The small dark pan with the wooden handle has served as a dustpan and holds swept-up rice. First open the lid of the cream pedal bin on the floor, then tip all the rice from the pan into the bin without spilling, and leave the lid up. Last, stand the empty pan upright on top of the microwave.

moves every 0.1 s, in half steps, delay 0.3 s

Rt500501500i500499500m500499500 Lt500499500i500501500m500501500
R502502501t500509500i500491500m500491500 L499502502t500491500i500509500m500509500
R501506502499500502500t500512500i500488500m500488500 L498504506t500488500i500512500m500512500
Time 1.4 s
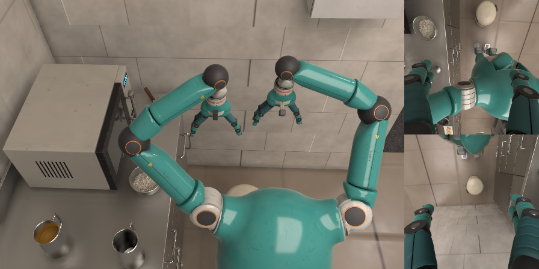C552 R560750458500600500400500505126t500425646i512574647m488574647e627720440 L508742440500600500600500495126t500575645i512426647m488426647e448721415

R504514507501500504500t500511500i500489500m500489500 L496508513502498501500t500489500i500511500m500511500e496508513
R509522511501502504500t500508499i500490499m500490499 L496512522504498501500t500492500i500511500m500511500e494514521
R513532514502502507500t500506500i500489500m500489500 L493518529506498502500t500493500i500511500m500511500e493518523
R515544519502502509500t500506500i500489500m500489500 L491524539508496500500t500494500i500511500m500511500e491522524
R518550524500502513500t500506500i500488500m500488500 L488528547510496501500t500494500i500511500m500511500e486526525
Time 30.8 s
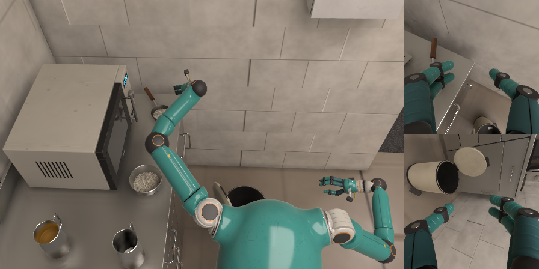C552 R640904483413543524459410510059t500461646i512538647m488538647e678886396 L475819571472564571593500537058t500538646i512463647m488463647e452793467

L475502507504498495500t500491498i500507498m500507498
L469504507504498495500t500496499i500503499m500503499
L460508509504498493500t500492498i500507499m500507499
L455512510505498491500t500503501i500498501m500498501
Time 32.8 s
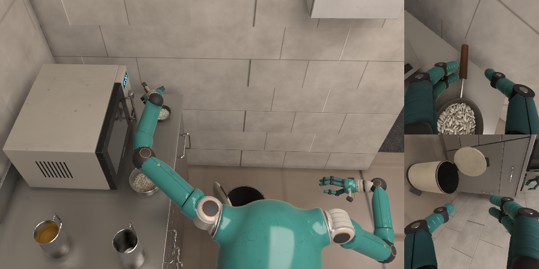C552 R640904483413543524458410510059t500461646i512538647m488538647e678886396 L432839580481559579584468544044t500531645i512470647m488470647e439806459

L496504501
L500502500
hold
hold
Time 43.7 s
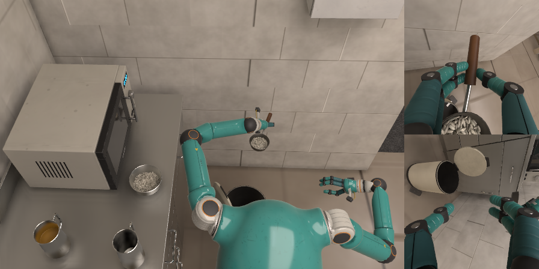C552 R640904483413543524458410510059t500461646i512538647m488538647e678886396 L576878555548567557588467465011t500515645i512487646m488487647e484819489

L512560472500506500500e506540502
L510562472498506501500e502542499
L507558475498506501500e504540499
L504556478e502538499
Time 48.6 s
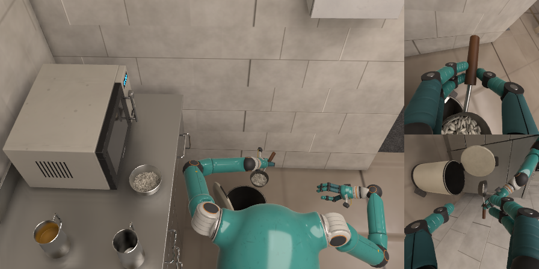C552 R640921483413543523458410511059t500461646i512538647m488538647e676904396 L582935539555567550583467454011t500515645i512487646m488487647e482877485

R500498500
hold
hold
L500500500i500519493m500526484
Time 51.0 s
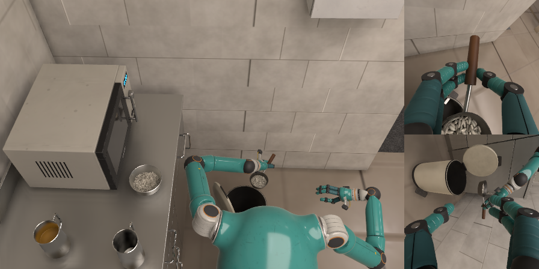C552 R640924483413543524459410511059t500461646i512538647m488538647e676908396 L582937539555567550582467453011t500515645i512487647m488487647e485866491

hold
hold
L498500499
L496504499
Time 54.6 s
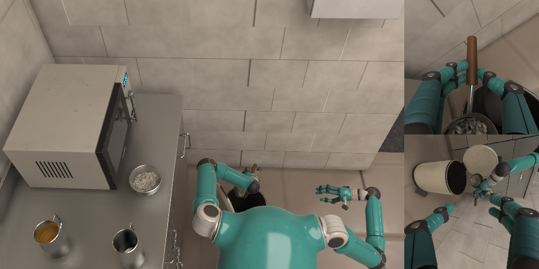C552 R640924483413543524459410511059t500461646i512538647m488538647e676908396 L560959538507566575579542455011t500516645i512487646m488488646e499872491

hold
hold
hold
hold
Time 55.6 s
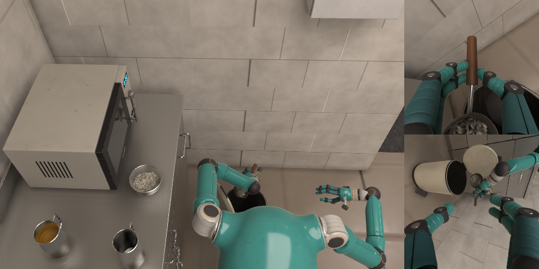C552 R640924483413543524459410511059t500461646i512538647m488538647e676908396 L560959537505565575578544456011t500516645i512487646m488489646e500873491

L502498499502500507500
L503498497502500507500
L501498496502500509500
L501498498503500509500
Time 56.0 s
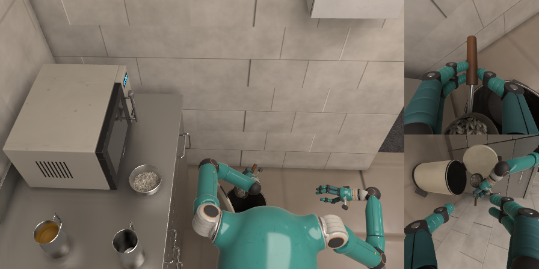C552 R640924483413543524459410511059t500461646i512538647m488538647e676908396 L560959537503564577576548457011t500516646i512487646m488489646e502873491

L502498499503500509500t500474487m500524486
L503498497502500509500
L503498497502500507500
L501498498504500507500
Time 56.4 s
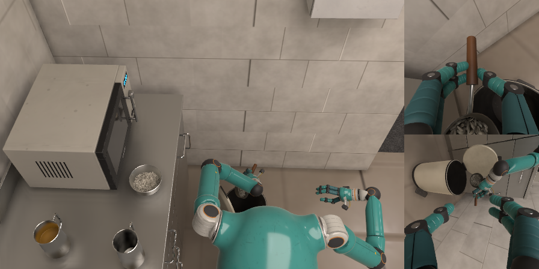C552 R640924483413543524459410511059t500461646i512538647m488538647e676908396 L560959537499562578573553458011t500516646i512487646m488489646e504873491

L501498498503500509500
L501498496502500509500
L501498496502500509500e519496499
L501500498502500509500e525492499
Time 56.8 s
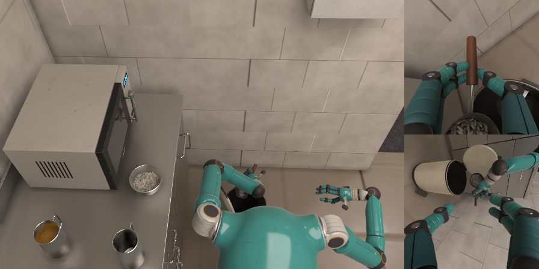C552 R640924483413543524459410511059t500461646i512538647m488538647e676908396 L561959536496560580570559460011t500516646i512487646m488489646e507874490

L502498499503500509500e527490500
L502498499504500507500
L503498497502500507500e520496497
L503498497502500509500i500518493m500523487e520498497
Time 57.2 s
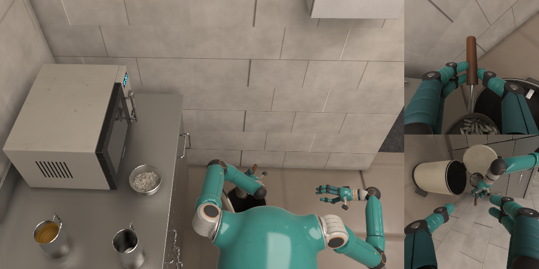C552 R640924483413543524459410511059t500461646i512538647m488538647e676908396 L561959536493557582567564461011t500516646i512487646m488489645e512873490

L502498499502500509500
L503500497502500509500
L502496499503500509500
L502498499503500509500
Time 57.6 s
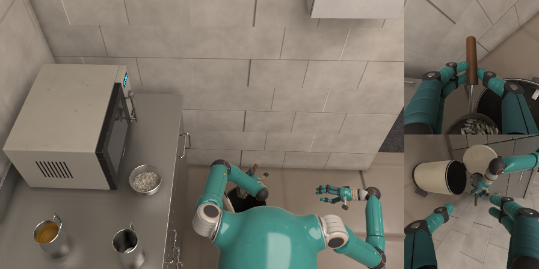C552 R640924483413543524459410511059t500461646i512538647m488538647e676908396 L561958536490555583564568463011t500516646i512487646m488489645e514873489

L502498499502500507500
L503498497502500507500
L503498497503500509500
L503500497503500509500
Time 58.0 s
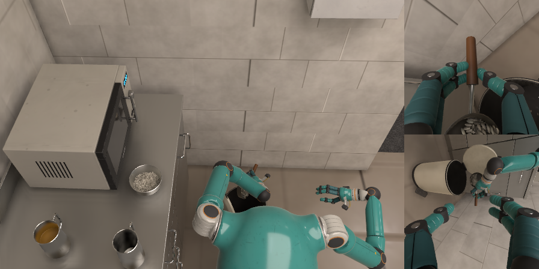C552 R640924483413543524459410511059t500461646i512538647m488538647e676908396 L562958535487551585559572465011t500516646i512487646m488489645e518874488

L503500497502500509500
L502498499502500509500
L502498499504500507500
L502498499504500507500
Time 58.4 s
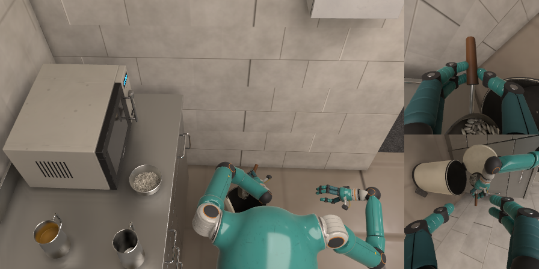C552 R640924483413543524459410511059t500461646i512538647m488538647e676908396 L562958535485548586556576467011t500516646i512487646m488489645e520875487

L503500497502500509500m500522488
L505498497502500509500
L505498497503500509500
L502500499503500509500
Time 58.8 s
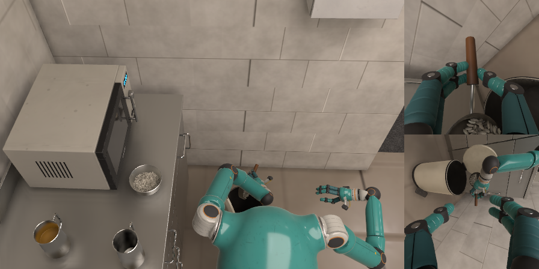C552 R640924483413543524459410511059t500461646i512538647m488538647e676908396 L563958535482545588551581470011t500516646i512487646m488489645e523877486

L502500499502500507500
L502498499502500507500
L502500499502500509500
L503500497503500509500
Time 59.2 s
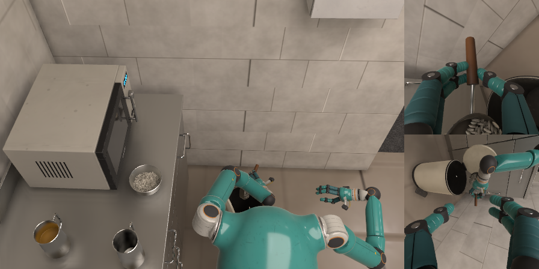C552 R640924483413543524459410511059t500461646i512538647m488538647e676908396 L564958534479541589546584472011t500517646i512487646m488489645e526878484

L503500497503500509500
L502498499502500509500
L504496499502500507500t500473486m500521489
L504496499502500507500
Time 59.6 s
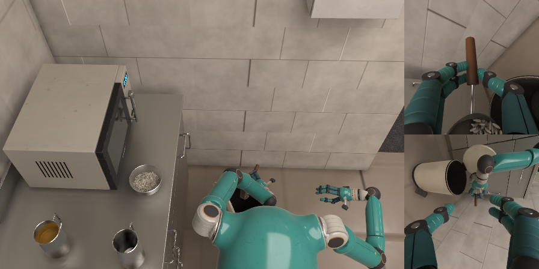C552 R640924483413543524459410511059t500461646i512538647m488538647e676908396 L564958534477537590541588475011t500517646i512487646m488489645e529880482

L502498499502500507500
L501498498502500507500
hold
L501498498501500504500
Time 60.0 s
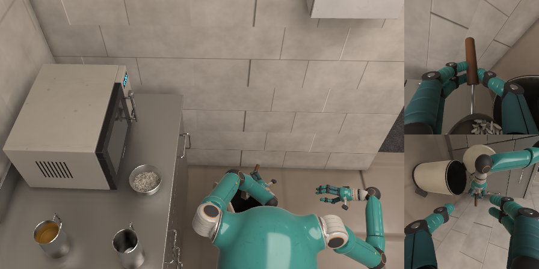C552 R640924483413543524459410511059t500461646i512538647m488538647e676908396 L565957534475534591537590477011t500517646i512487646m488489645e531881481

hold
hold
L500498500
hold
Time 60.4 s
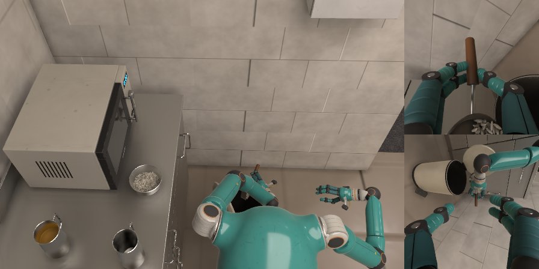C552 R640924483413543524459410511059t500461646i512538647m488538647e676908396 L565957534474532591534591478011t500517646i512487646m488490645e532882480

hold
Lm500520490
hold
hold
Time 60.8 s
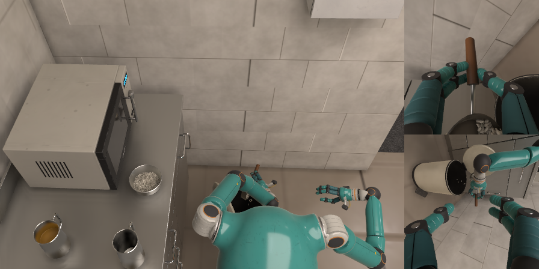C552 R640924483413543524459410511059t500461646i512538647m488538647e676908396 L565957534474532591534591478011t500517646i512487646m488490645e532882480

hold
hold
hold
hold
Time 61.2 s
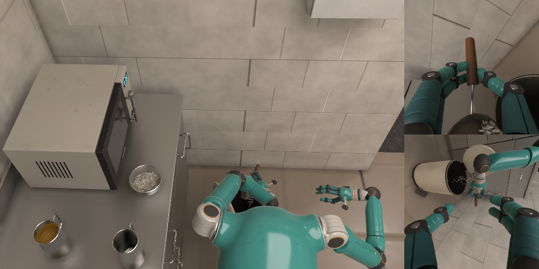C552 R640924483413543524459410511059t500461646i512538647m488538647e676908396 L565957534474532591534591478011t500517646i512487646m488489645e531882480

hold
hold
hold
hold
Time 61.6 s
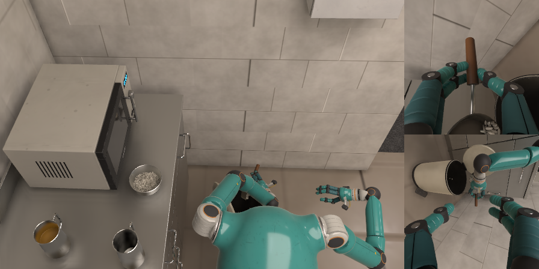C552 R640924483413543524459410511059t500461646i512538647m488538647e676908396 L565957534474532591534591478011t500517646i512487646m488489645e531882480

hold
hold
hold
hold
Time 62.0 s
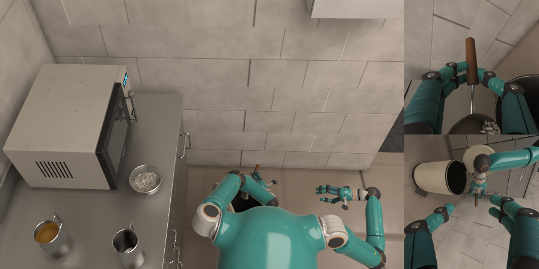C552 R640924483413543524459410511059t500461646i512538647m488538647e676908396 L565957534474532591534591478011t500517646i512487646m488489645e531882480

hold
Lt500472485m500519491
hold
hold
